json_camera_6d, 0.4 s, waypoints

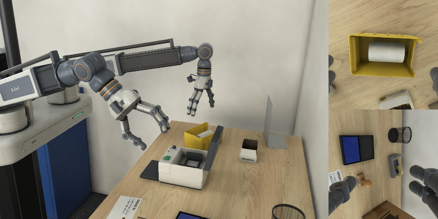R -31 70 825, 67 74 3, 67 -58 -46, 70, tips 0 -44 145, 12 43 147, -12 43 147. L 164 -6 1351, -1 94 35, 70 -24 67, 126, tips 0 72 146, 12 -73 147, -12 -73 147. Camera 632, 0 -94 -34
{"right": {"position": [-0.031, 0.070, 0.825], "rotation": [0.319, -0.326, 0.890, 0.672, -0.584, -0.455], "gripper": 0.070, "thumb": [0.000, -0.044, 0.145], "index": [0.012, 0.043, 0.147], "middle": [-0.012, 0.043, 0.147]}, "left": {"position": [0.164, -0.006, 1.351], "rotation": [-0.711, -0.251, 0.657, 0.703, -0.239, 0.670], "gripper": 0.126, "thumb": [0.000, 0.072, 0.146], "index": [0.012, -0.073, 0.147], "middle": [-0.012, -0.073, 0.147]}}

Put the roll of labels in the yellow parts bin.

{"right": {"position": [-0.031, 0.069, 0.825], "rotation": [0.319, -0.326, 0.890, 0.670, -0.587, -0.455], "gripper": 0.069, "thumb": [0.000, -0.043, 0.145], "index": [0.012, 0.043, 0.147], "middle": [-0.012, 0.043, 0.147]}, "left": {"position": [0.134, -0.058, 1.342], "rotation": [-0.717, -0.250, 0.651, 0.697, -0.241, 0.675], "gripper": 0.126, "thumb": [0.000, 0.075, 0.145], "index": [0.012, -0.074, 0.146], "middle": [-0.012, -0.074, 0.146]}}
